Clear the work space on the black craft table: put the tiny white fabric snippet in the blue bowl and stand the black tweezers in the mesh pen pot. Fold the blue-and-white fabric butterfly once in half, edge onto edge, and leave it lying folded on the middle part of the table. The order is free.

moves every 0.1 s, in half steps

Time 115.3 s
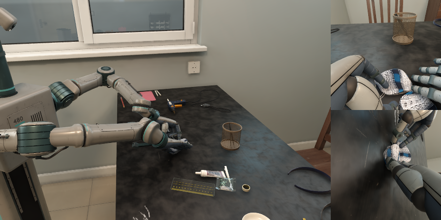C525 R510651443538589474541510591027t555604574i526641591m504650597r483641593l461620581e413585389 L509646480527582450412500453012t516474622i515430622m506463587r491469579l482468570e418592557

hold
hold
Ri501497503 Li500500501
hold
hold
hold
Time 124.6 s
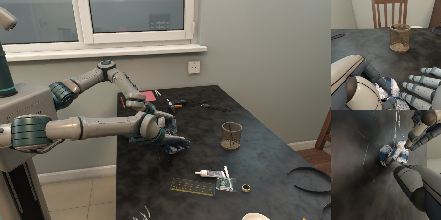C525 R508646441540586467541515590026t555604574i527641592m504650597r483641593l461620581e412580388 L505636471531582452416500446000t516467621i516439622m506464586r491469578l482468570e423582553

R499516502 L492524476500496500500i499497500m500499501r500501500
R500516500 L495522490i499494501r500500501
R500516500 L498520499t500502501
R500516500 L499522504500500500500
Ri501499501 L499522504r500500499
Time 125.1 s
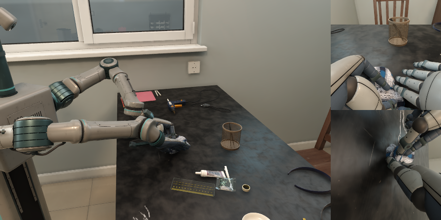C525 R508650441540586468541515590027t555604574i525642590m504650597r483641593l461620581e412581388 L504642468532582452417500444004t515469622i515436622m506463587r491469579l482468571e427579549

Ri502498502 L499522502
Ri503497503 L501522503
R500506500i503496504 L501520504
Ri504496505 L499512502
R501506498496500501500i504496505 L500506500
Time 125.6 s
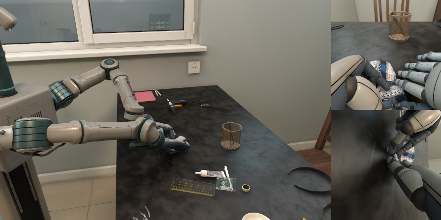C525 R508650441540586469541514590027t555604574i525642589m504650597r483641593l461620581e412582388 L504646469532582452417500444004t515469622i516436622m506463587r491469578l482468571e427580549

hold
R500506500i505495506
hold
Ri505494507 Lt499501500
Li500499500
Ri505494507
Lt498501500
Ri506494507 Lt500493498i501505499m500501499r500500498l501500499
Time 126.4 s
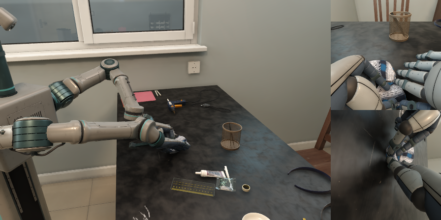C525 R508650441541586469541513590026t555604574i526641591m504650597r483641593l461620581e412581388 L504646468532582452417500444004t516469622i516436622m506463587r491469578l482468571e428580549

Lt501482493i502516496m500502496r500501496l501500497
Ri506493508 Lt503473488i504526491l502501496
Lt501484493i502514495m500502496r500501496l502501496
Lt500492498i500507498m500502496r500501496l502500496
Lt499495500i499504499m500502496r500501496l501500496
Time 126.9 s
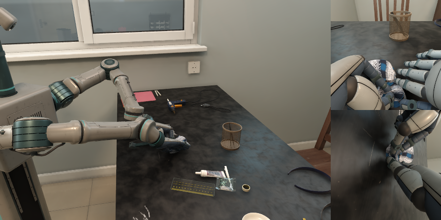C525 R508650442541586469541513590026t555604574i526641592m504650597r483641593l461620581e412581388 L504647469532582452417500444000t516458619i517444621m506466582r492470574l483469564e428580549

Lt500496500i501504499m500501496r500501496l501501496
Ri506493507 Lt500496500m501501496r500501496l501501496
Lt500496500i501503499m501501496r500501496
Lt499498500i500502499m501501496l500499499
Ri506493507 L504502501r500499498l500499502
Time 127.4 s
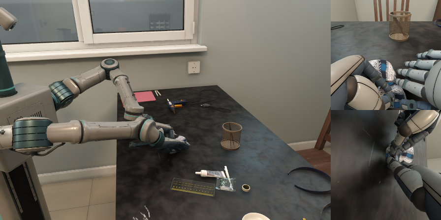C525 R508650442541586469541513590026t555604574i527640592m504650597r483641593l461620581e412581388 L504647469532582452417500444000t516458621i517443621m507466578r492472569l484470560e428580549

Li500502500m500500498r500499499l500499503
Lt499499500i500501500m500500501r500499501l500499504
Lt499500500i500500501m500500502r500499502l500499504
Ri505493508 Lm500500503r500499502l500500505
Lt499501500i500499500m500499503r500500502
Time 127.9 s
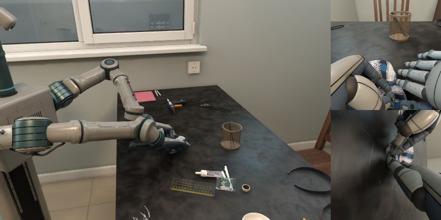C525 R508650442541586469541513590026t555604574i527640592m504650597r483641593l461620581e412581388 L504647469532582452417500444000t516459621i517443621m507466579r492470572l483469564e428580549

Lt499505501i499496501r500500503l500500504
Lt499510501i499493501m500499503r499499503l499499505
Ri506494506 Lt499511501i499493501m500499503r499499503l499498505
Lt499511501i499494501m499498506r500499503l500499502
Lt498509501i499495501l500499502
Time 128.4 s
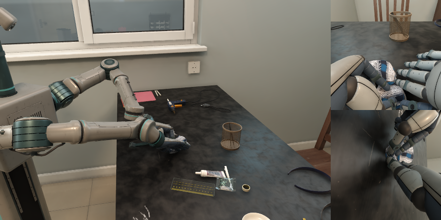C525 R508650442541586469541513590026t555604574i527640592m504650597r483641593l461620581e412581388 L504647469532582452417500444003t516468621i516436622m506464585r491469578l482468569e428580549

Ri505492507 Lt498507501
Lt498506501m500500501
Li499496500
hold
hold
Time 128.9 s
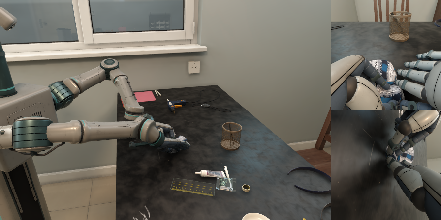C525 R508650442541586469541513590026t555604574i527639592m504650597r483641593l461620581e412581388 L504646469532582452417500444008t515472622i515434623m506464587r492469578l482468570e428580549

Ri505492508 Lt499501500i500501500
Ri505493507 Lt500493498i501508499m500501498r500501498l501500499
L501502498t501485496i502515497m500502496r500501496l501501496
Ri505492508 Lt501481494i503518495m500502496l502501496
Lt501489498i502509498m500502496r500501496l502501496
Lt499499502i500501500m501502496r500501496l502500496
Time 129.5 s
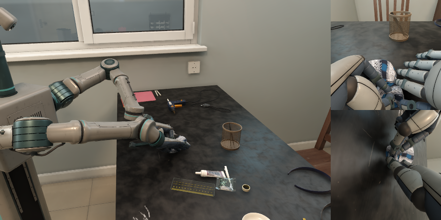C525 R508650442541586469541513590025t555604574i527639592m504650597r483641593l461620581e412581388 L504647468532582452417500444000t516460619i517445621m506466583r492470575l483469566e428580549

Lt499500502i499500500m501501496r500501496l501501496
Ri505493508 Lt500498501i500502500m500501496r500501496l500500497
L502502501t500497500i501503499m500500497r500500497l500500499
Ri505493508 Li500502500m500500499l500500502
Lt499498500m500499501r499500500
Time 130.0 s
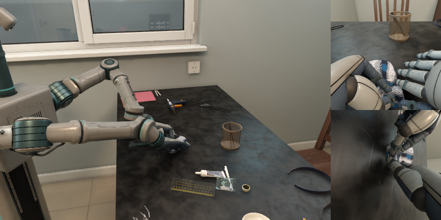C525 R508650442541586469541513590026t555604574i527640593m504650597r483641593l461620581e412581388 L504646469532582452417500444000t516460621i517445621m507466579r492470571l483469562e428580549

Ri505493507 Lt499499500i500501500m500499502r499500501l500500504
L502500501m500499503r500499502l500499504
Ri505494507 L502490501m500499503r500499502l500499504
L500480500m500499503
L501472504m500499503r500500501l500499503
R501510498i505495505 L504468514500502500500r500500501
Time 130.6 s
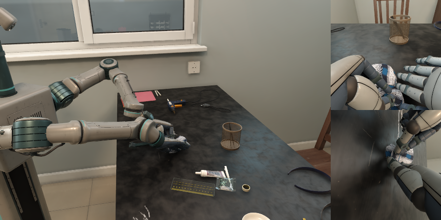C525 R508650442541586470541512590026t555604574i527639593m504650597r483641593l461620581e412581388 L504642469532582452417500444000t515460622i517445621m507465582r492469575l482469567e426580550

R501504498 L506458530500506500500m500500503
R501496498i505496504 L507448539500508500500t500504500i499494501m500499503r500499503l500499502
R499490497 L506452538500508500500t499510500i498489502l500499502
R499486497i503497502 L504464529500506500500m500499503
R503478497i501498501 L503478516500504500500t500507500l500500502
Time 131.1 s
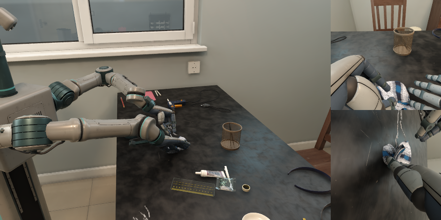C525 R508648441540586468541515590024t555604574i531636597m504650597r483641593l461620581e412580388 L505630478529582451414500449002t515468622i516437622m507464585r492468578l482467569e416592559

R507470498i498501499
R509464493i496504496
R510464491i496504496
R507476492
hold
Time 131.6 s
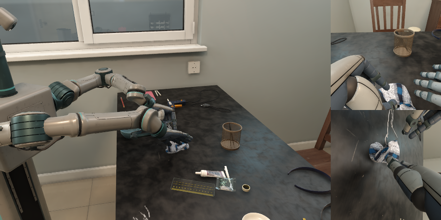C525 R510639439540585467541516590026t555604574i527639593m504650597r483641593l461620581e411578388 L505629478529582450413500450006t515470622i515435623m506464586r492468579l482468571e416593559

hold
hold
hold
hold
L500498500
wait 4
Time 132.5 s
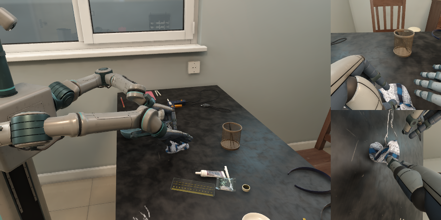C525 R510639439540585467541516590026t555604574i527640593m504650597r483641593l461620581e411578388 L505629478529582450413500450006t515470622i515435623m506464586r492468579l482468571e416593559

R491504501509500503500
R483510500518498504500
R477516500524496504500 L500500500
R472518501526496505500
R476518502521498506500e492526457
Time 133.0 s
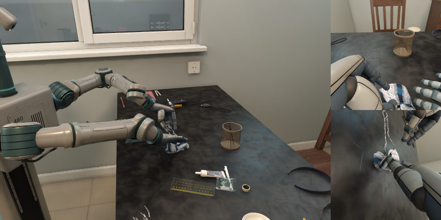C525 R504643440537592484538500592026t555604574i527640593m504650597r483641593l461620581e410580379 L505629478529582450413500450006t515470622i515435623m506464586r492468579l482468571e416594559

R481516506514500503500
R484518509508500503500
R485518514
R485520514
R487520512
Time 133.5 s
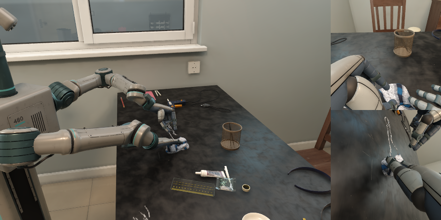C525 R500648443536593489538496592026t555604574i527640593m504650597r483641593l461620581e409582376 L505629478529582450413500450006t515470622i515435623m506464586r492468579l482468571e416594559

R488520509
R491520507
R495518507
R499516504
R499514502
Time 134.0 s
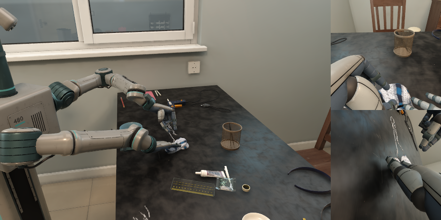C525 R498653445536593489538496592026t555604574i527640593m504650597r483641593l461620581e409583376 L505629478529582450413500450006t515470622i515435623m506464586r492468579l482468571e416594559

R498514499
R498512499
R501512498
R501510498
hold
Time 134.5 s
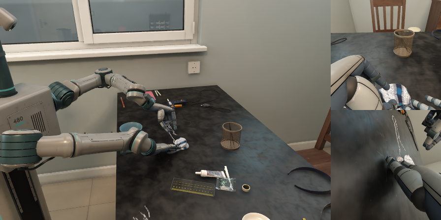C525 R498655445536593490538495592027t555604574i526642590m504650597r483641593l461620581e409584376 L505629478529582450413500450006t515470622i515435623m506464586r492468579l482468571e416594559

R500506500
hold
Ri502497503m500499500
Ri502497504
hold
Ri502496504
Ri503496505
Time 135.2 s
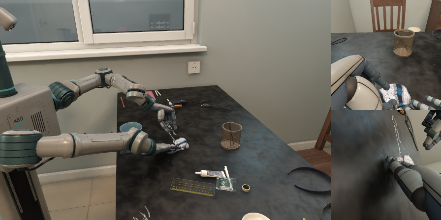C525 R498655445536593490538495592026t555604574i526641591m504650596r483641593l461620581e409584376 L505629478529582450413500450006t515470622i515435623m506464586r492468579l482468571e416594559

R500504500m500499501
R500498500i503496505
R500492500m500499501
R500490500i502496504m500501500
R501486498m500501500
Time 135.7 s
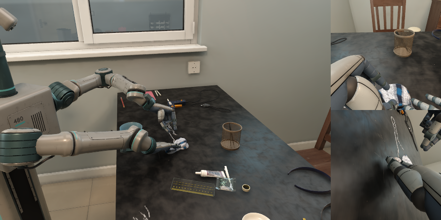C525 R498653445536593489538496592024t555604574i528638595m504650597r483641593l461620581e409583376 L505629478529582450413500450006t515470622i515435623m506464586r492468579l482468571e416594559

R503480497
R506476494i499501499
R509474493i498503497
R512472490
R520472480i499502498
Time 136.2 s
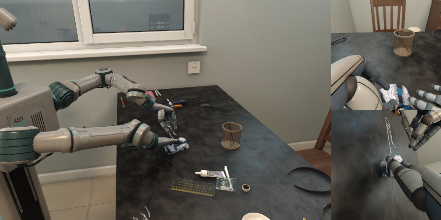C525 R500646443536593489538496592025t555604574i527639593m504650597r483641593l461620581e409581376 L505629478529582450413500450006t515470622i515435623m506464586r492468579l482468571e416594559

R529472472i500501499
R532476471
R528480476
R515488486
hold
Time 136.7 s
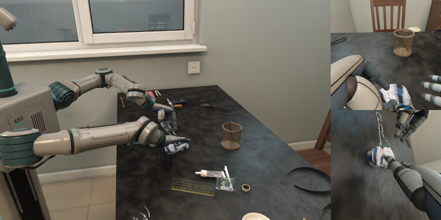C525 R507641437535593489538496592026t555604574i527640592m504650597r483641593l461620581e409584376 L505629478529582450413500450006t515470622i515435623m506464586r492468579l482468571e416594559

hold
R490484481e490496475 L497480509t500512500i500488500
R476470462e477482451 L494458521t500524500i500476499
R463456444 L491442526t500531501i500467497e484526509
R455448435 L489434530t500526501i500472496e484514509
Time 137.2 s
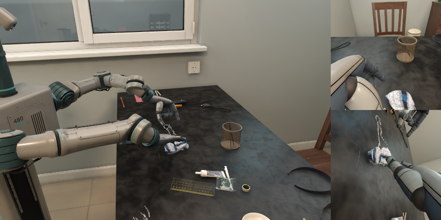C525 R501634428536593489538496592026t555604574i527640592m504650597r483641593l461620581e405580368 L504619483529582450413500450045t515496623i515407621m507464586r492468579l482468571e413598560

R453444430 L490432533t500519499
R451446429 L492432533
R452446432 L494444528
R454448433 L495458520
R463456444 L497478509
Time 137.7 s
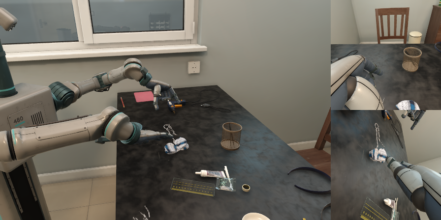C525 R488619409536592489538496592026t555604574i527640592m504650597r483641593l461620581e390572351 L502604490529582451414500450065t515510622i515397618m507464586r492468579l482468571e411600561

R474468459
R488484479 L502500501
hold
R500500500
hold
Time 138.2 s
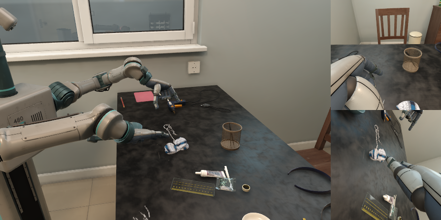C525 R486616405536593489538496592026t555604574i527640592m504650597r483641593l461620581e386570347 L502604491529582451414500450065t515510622i515397618m507464586r492468579l482468571e411600561

hold
hold
hold
hold
hold
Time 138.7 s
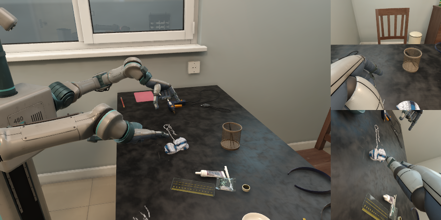C525 R486616405536593489538496592026t555604574i527640592m504650597r483641593l461620581e386570347 L502604491529582451414500450065t515510622i515397618m507464586r492468579l482468571e411600561

done
